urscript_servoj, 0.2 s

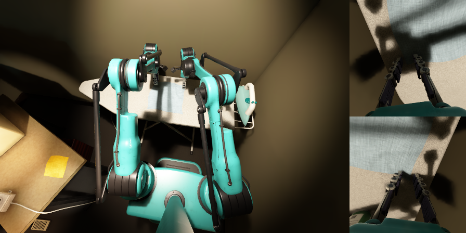R joints -19 60 121 0 90 -71, 686 45 906, 0 0 -100, 100 0 0, 31. L joints 6 56 126 0 90 -96, 690 248 906, 0 0 -100, -100 0 0, 31. Torso joints 212. Camera 39 12 1698, 44 7 -90, 16 -99 0
servoj([-0.3280, 1.0546, 2.1125, 0.0020, 1.5656, -1.2402]) # right
rq_move(186) # right
servoj([0.1039, 0.9800, 2.1966, -0.0035, 1.5640, -1.6722]) # left
rq_move(186) # left
set_torso([0.212])

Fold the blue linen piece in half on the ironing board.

servoj([-0.3290, 1.0699, 2.1259, 0.0021, 1.5653, -1.2391]) # right
servoj([0.1045, 0.9925, 2.2112, -0.0030, 1.5616, -1.6757]) # left
